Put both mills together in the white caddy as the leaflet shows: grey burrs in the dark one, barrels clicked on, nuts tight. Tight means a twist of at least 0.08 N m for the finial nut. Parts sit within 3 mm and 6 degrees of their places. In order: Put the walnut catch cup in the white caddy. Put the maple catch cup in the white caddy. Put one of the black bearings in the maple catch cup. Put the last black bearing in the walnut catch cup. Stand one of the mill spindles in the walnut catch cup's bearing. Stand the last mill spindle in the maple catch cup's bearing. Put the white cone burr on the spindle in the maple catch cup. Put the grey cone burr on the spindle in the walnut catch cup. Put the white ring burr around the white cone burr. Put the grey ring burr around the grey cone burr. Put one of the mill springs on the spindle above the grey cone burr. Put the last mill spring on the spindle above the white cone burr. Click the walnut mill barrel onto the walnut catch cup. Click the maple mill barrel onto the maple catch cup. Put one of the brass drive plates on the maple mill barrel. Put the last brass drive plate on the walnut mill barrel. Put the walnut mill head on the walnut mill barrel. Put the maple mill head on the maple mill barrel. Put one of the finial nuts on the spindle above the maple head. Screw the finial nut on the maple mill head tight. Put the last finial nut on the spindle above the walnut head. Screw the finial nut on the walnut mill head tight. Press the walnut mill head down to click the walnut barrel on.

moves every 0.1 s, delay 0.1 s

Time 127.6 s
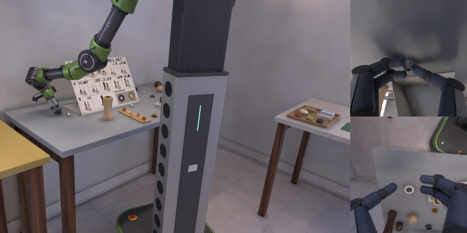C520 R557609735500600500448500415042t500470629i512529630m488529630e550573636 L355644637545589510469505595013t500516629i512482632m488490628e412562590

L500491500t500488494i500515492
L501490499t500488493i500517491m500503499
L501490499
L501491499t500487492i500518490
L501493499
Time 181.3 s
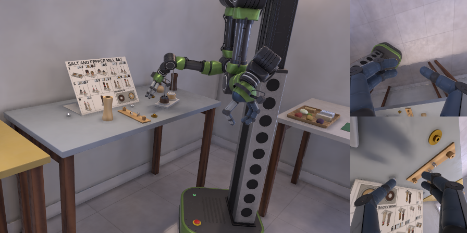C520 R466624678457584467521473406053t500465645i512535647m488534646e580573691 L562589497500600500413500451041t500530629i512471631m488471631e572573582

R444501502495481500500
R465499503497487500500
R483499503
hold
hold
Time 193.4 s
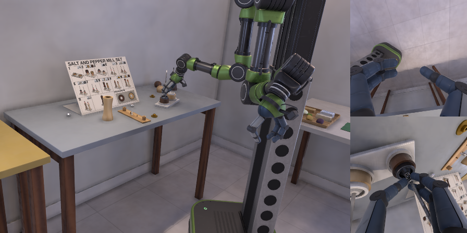C520 R494626706445583490463465414001t500490646i512512647m488505645e593573653 L575589463500600500412500452041t500530629i512471631m488471631e586573548

hold
hold
hold
Rt500502499i500496499
Rt500501500i500499500
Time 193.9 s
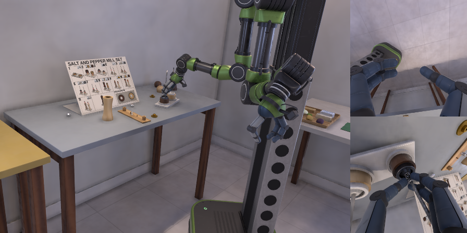C520 R494626706445583490463465414001t500490646i512512647m488505645e593573653 L575589463500600500412500452041t500530629i512471631m488471631e586573548

Rt500499500i500502500m500502500
Rt500497500i500503500m500503500
Rt500496499i500504499m500505500
Rt500492500i500507500m500510501
Ri500504499m500509501
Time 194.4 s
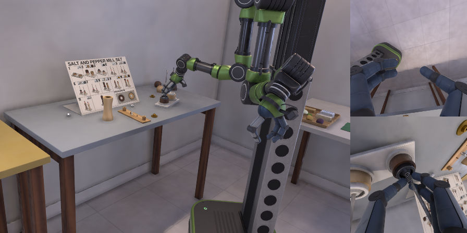C520 R494626706445583490463465414007t500487646i512515647m488507645e593573653 L575589463500600500412500452041t500530629i512471631m488471631e586573548

Ri500501499m500508501
hold
Ri500499500
R503496498
R508489495
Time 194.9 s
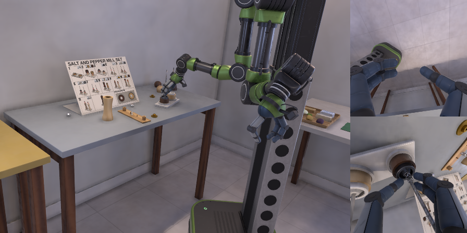C520 R494626706445583490463465414020t500481646i512518646m488517646e593573653 L575589463500600500412500452041t500530629i512471631m488471631e586573548

R515482490
R522477485
R515481475500503500500
R496488464501509501500
R474498453501515501500
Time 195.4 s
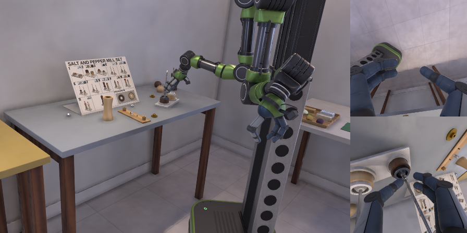C520 R499620701445583491462465414020t500481646i512518647m488517646e599572650 L575589463500600500412500452041t500530629i512471631m488471631e586573548

R459504447501518501500
R452507445501520500500
R449509444501520500500
R449509444501520500500
R448509443500520501500
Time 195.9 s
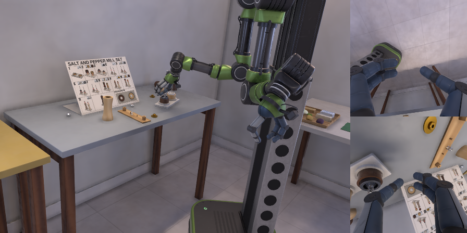C520 R484621681444583506443467425020t500481646i512518647m488517646e591573656 L575589463500600500412500452041t500530629i512471631m488471631e586573548

R449508443500521501500
R449508443500521501500
R451510445501520500500
R453513448501519500500
R462517458500515500500
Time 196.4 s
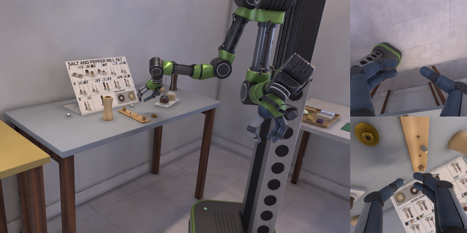C520 R462625658448582524423467445020t500481646i512518647m488517646e562569651 L575589463500600500412500452041t500530629i512471631m488471631e586573548

R476520473500510500500
R490518487
R498512496
hold
R501501501
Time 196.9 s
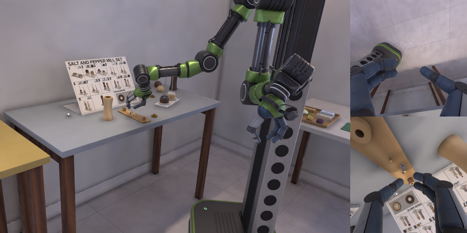C520 R451632646452581532416468456020t500481646i512518647m488517646e545561644 L575589463500600501412500452041t500530629i512471631m488471631e586573548

hold
hold
R500507501
R501514500499500500500
R501519500
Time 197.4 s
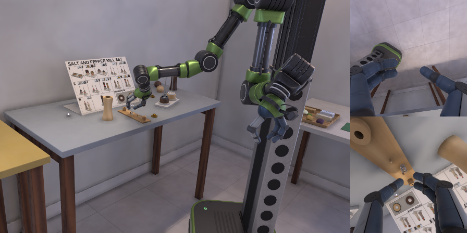C520 R451633646452582532416468456020t500481646i512518647m488517646e544561644 L575589463500600500412500452041t500530629i512471631m488471631e586573548

R502518500
R501512500
hold
hold
hold
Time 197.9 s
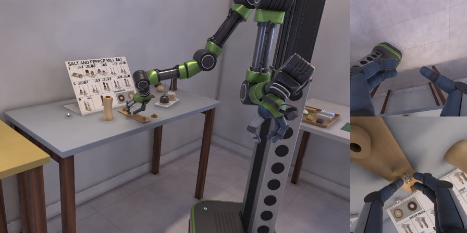C520 R451639646452582531416468456020t500481646i512518647m488517646e542560643 L575589463500600500412500452041t500530629i512471631m488471631e586573548

hold
Rt500506500i500495500m500496501
hold
Rt500506500i500495500m500496500
Rt500506500i500495500m500494500
Rt500506500i500495500m500494500
Rt500501500i500499500
